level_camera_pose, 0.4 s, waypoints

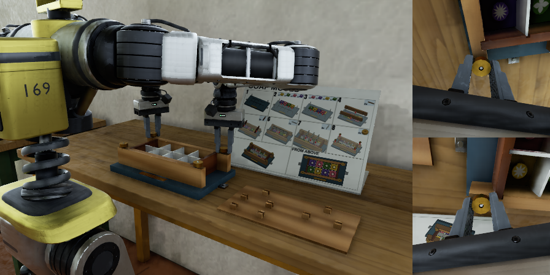R 54 303 894, 0 100 0, -96 0 28, 25. L -187 303 1060, 0 100 0, -84 0 -55, 26. Base. Camera 1233, 0 29 96, 100 0 0
R513576474500600500404500528025 L453576515500600500416500445026 B500500500

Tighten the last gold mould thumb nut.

R514576474500600500463500593000 L453576515500600500405500532000
